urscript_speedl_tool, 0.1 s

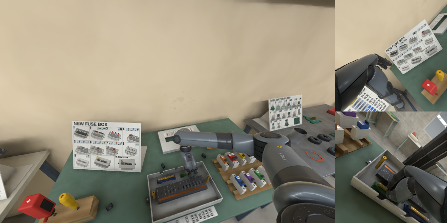R 127 651 340, -3 100 -1, 26 0 -97, 4, tips 16 36 124, 24 57 125, 6 56 124, -14 42 57. L -545 305 165, 0 100 0, -1 0 -100, 96, tips 17 13 122, 29 -106 123, 6 -107 125, -18 -107 121. Base. Head -14 34. Camera 1528, 0 56 83, 100 0 0

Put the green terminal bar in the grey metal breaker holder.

speedl(in_tool([0.000, -0.001, -0.014, 0.00, 0.00, 0.00]), a=5) # right
rq_move(255) # right
set_thumb([0.000, -0.012, 0.002]) # right
set_index([0.000, 0.000, 0.000]) # right
set_middle([0.000, 0.000, 0.000]) # right
set_ring([-0.001, -0.001, 0.013]) # right
speedl(in_tool([0.000, 0.000, 0.000, 0.00, 0.00, 0.00]), a=5) # left
rq_move(0) # left
set_thumb([0.000, 0.000, 0.000]) # left
set_index([0.000, 0.000, 0.000]) # left
set_middle([0.000, 0.000, 0.000]) # left
set_ring([0.000, 0.000, 0.000]) # left
set_base([0.000, 0.000, 0.00])
set_head([0.00, 0.00])
